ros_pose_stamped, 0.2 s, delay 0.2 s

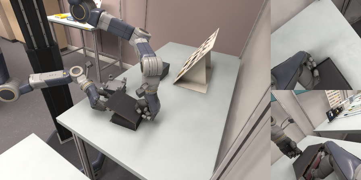R 415 172 59, 57 71 -41, 78 -63 0, 35, tips 6 12 124, 14 81 125, 6 44 74, -10 40 66, -21 39 60. L 519 240 37, -49 -30 -82, -70 -43 57, 2, tips 17 -34 105, 18 -60 108, 6 -43 74, -10 -40 66, -21 -38 59. Base. Camera 904 -73 527, -65 48 -58, 58 82 3
right_pose: {position: {x: 0.4149, y: 0.1716, z: 0.0589}, orientation: {x: -0.757, y: -0.361, z: -0.491, w: 0.236}}
right_gripper: {position: 0.0349}
right_thumb: {thumb_x: 0.0058, thumb_y: 0.0121, thumb_z: 0.1236}
right_index: {index_x: 0.0143, index_y: 0.0806, index_z: 0.1252}
right_middle: {middle_x: 0.0063, middle_y: 0.0435, middle_z: 0.0740}
right_ring: {ring_x: -0.0101, ring_y: 0.0398, ring_z: 0.0664}
right_little: {little_x: -0.0215, little_y: 0.0392, little_z: 0.0598}
left_pose: {position: {x: 0.5188, y: 0.2404, z: 0.0375}, orientation: {x: 0.833, y: -0.464, z: -0.146, w: 0.263}}
left_gripper: {position: 0.0025}
left_thumb: {thumb_x: 0.0169, thumb_y: -0.0341, thumb_z: 0.1046}
left_index: {index_x: 0.0181, index_y: -0.0597, index_z: 0.1077}
left_middle: {middle_x: 0.0063, middle_y: -0.0435, middle_z: 0.0740}
left_ring: {ring_x: -0.0098, ring_y: -0.0400, ring_z: 0.0661}
left_little: {little_x: -0.0209, little_y: -0.0385, little_z: 0.0592}
base: {forward: 0.0000, left: 0.0000, turn_left: 0.000}

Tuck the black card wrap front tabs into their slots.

right_pose: {position: {x: 0.3659, y: 0.1411, z: 0.0655}, orientation: {x: -0.771, y: -0.367, z: -0.456, w: 0.252}}
right_gripper: {position: 0.0343}
right_thumb: {thumb_x: 0.0146, thumb_y: 0.0131, thumb_z: 0.1239}
right_index: {index_x: 0.0153, index_y: 0.0806, index_z: 0.1252}
right_middle: {middle_x: 0.0063, middle_y: 0.0436, middle_z: 0.0742}
right_ring: {ring_x: -0.0102, ring_y: 0.0397, ring_z: 0.0663}
right_little: {little_x: -0.0210, little_y: 0.0393, little_z: 0.0594}
left_pose: {position: {x: 0.5163, y: 0.2391, z: 0.0303}, orientation: {x: 0.833, y: -0.463, z: -0.149, w: 0.264}}
left_gripper: {position: 0.0052}
left_thumb: {thumb_x: 0.0188, thumb_y: -0.0316, thumb_z: 0.1097}
left_index: {index_x: 0.0180, index_y: -0.0594, index_z: 0.1076}
left_middle: {middle_x: 0.0064, middle_y: -0.0437, middle_z: 0.0737}
left_ring: {ring_x: -0.0099, ring_y: -0.0408, ring_z: 0.0654}
left_little: {little_x: -0.0206, little_y: -0.0385, little_z: 0.0592}
